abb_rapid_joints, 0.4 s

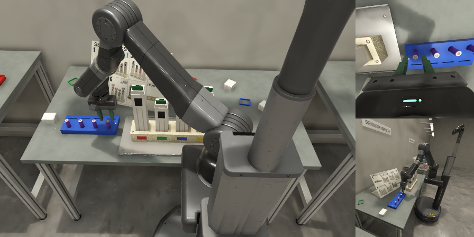R joints -63 60 77 0 43 63, 372 469 92, 0 0 -100, 0 100 0, 38. Torso joints 499. Base. Camera -431 152 926, 70 0 -72, 2 -100 2
MoveAbsJ [-62.9,60.5,76.7,0.3,42.7,62.8], vmax, fine, tool0;
g_MoveTo 37.8;
Set_torso [499.2];
Set_base [0.0,0.0,0.0];

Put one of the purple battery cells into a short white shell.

MoveAbsJ [-62.9,62.4,76.2,0.3,41.3,62.8], vmax, fine, tool0;
Set_base [0.1,-0.2,0.0];
